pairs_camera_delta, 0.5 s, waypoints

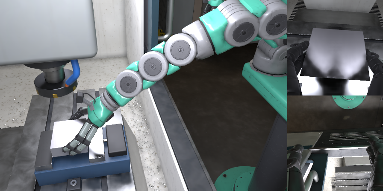R 274 -281 1042, 0 81 59, 19 58 -80, 126, tips 0 -75 146, 12 74 147, -12 74 147. L -209 113 731, -74 62 24, -21 -57 80, 102, tips 0 63 145, 12 -56 147, -12 -57 147. Camera 639, 0 -81 -59

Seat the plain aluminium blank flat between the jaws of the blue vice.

R: position x=+0 y=+0 z=+0 | L: position x=-2 y=+7 z=+8 rotation rx=+0.0 ry=-0.7 rz=+0.1 grip=-15 thumb thumb_x=+0 thumb_y=-26 thumb_z=+2 index index_x=+0 index_y=+24 index_z=+0 middle middle_x=+0 middle_y=+24 middle_z=+0
